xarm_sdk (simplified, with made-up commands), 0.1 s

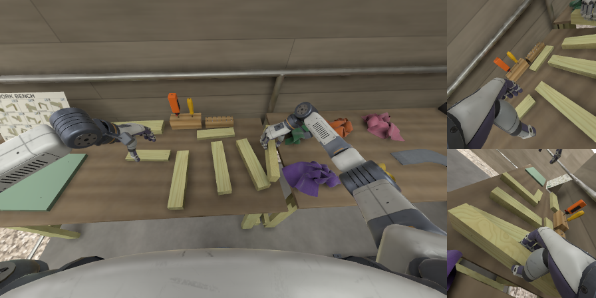R 601 -236 97, -1 1 -100, -3 100 1, 32, tips 15 20 125, 21 68 126, 4 67 125, -12 65 122, -28 63 109. L 470 291 249, 0 0 -100, -97 26 0, 82, tips 15 2 124, 21 -95 126, 4 -95 126, -12 -96 122, -28 -96 106. Base. Head 0 52. Camera 125 0 684, 62 0 -79, 0 -100 0
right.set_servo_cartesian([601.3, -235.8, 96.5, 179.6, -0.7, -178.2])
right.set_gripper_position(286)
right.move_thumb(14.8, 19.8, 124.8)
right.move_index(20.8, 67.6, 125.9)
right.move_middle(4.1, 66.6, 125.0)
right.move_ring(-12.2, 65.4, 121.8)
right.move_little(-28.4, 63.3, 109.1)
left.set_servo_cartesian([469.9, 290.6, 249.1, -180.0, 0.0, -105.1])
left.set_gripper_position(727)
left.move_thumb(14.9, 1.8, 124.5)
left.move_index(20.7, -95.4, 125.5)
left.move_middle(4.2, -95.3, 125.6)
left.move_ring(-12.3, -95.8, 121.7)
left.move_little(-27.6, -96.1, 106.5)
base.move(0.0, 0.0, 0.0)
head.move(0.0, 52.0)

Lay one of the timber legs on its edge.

right.set_servo_cartesian([600.4, -240.2, 74.9, 180.3, 0.0, -176.9])
right.set_gripper_position(153)
right.move_thumb(17.0, 56.2, 112.8)
right.move_index(20.0, 48.1, 119.9)
right.move_middle(4.7, 58.2, 122.1)
right.move_ring(-12.4, 62.8, 121.0)
right.move_little(-28.2, 61.6, 109.4)
left.set_servo_cartesian([469.7, 290.9, 249.2, -180.0, 0.0, -105.1])
left.set_gripper_position(730)
left.move_thumb(14.8, 2.0, 124.7)
left.move_middle(4.3, -96.3, 125.6)
left.move_ring(-12.2, -95.9, 121.7)
left.move_little(-28.0, -96.5, 106.1)
base.move(0.0, 0.1, 0.0)
head.move(-0.2, 52.0)
